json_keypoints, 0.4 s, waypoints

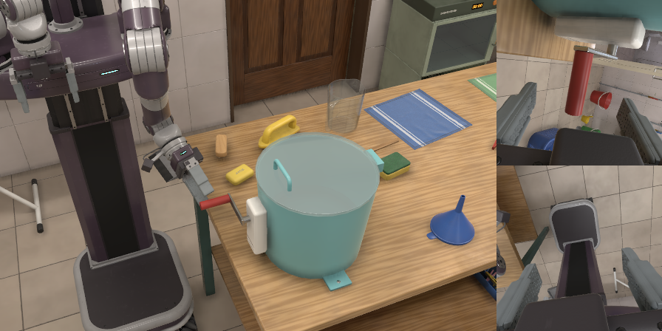R 285 -73 1246, 0 0 -100, 0 -100 0, 94. L 406 217 965, 80 26 -54, 56 0 83, 94. Camera 1348 -15 1896, -71 26 -66, 36 93 -1
{"right": {"points": [284.8, -72.5, 1365.9, 284.5, -15.7, 1245.7, 284.6, -129.7, 1246.0]}, "left": {"points": [310.2, 186.0, 1030.1, 438.1, 217.2, 1012.1, 374.0, 216.9, 917.8]}}

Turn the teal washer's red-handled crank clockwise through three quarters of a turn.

{"right": {"points": [284.2, -73.7, 1366.0, 284.2, -16.8, 1246.0, 284.2, -130.8, 1246.1]}, "left": {"points": [264.8, 169.8, 1057.2, 392.7, 201.2, 1039.5, 328.8, 201.1, 945.1]}}
